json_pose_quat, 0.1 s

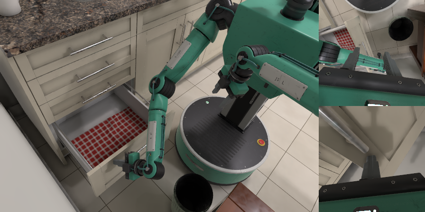R 677 -212 416, 30 -81 -50, 45 58 -68, 0. L 329 -18 782, 4 -17 -99, 47 88 -13, 55. Camera 911 163 1353, -51 -40 -76, -71 70 11
{"right": {"position": [0.677, -0.212, 0.416], "rotation": [0.248, 0.137, 0.854, -0.436], "gripper": 0.000}, "left": {"position": [0.329, -0.018, 0.782], "rotation": [0.041, 0.237, 0.968, -0.076], "gripper": 0.055}}

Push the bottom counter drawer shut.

{"right": {"position": [0.677, -0.267, 0.415], "rotation": [0.248, 0.139, 0.853, -0.439]}, "left": {"rotation": [0.041, 0.237, 0.968, -0.075]}}
